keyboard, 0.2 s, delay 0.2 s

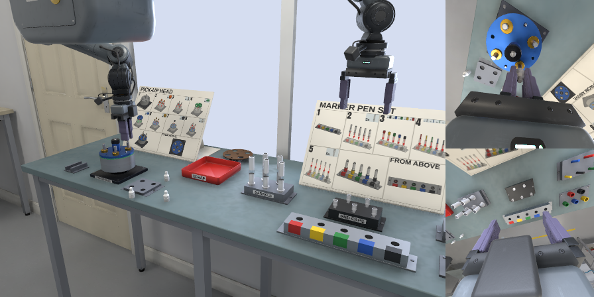R 350 180 843, 0 100 0, 79 0 -62, 94. L -359 352 1205, 0 100 0, 25 0 97, 17. Base. Camera 496, -1 32 95, 100 2 0

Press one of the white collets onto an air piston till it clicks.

L> f9 s1 x17
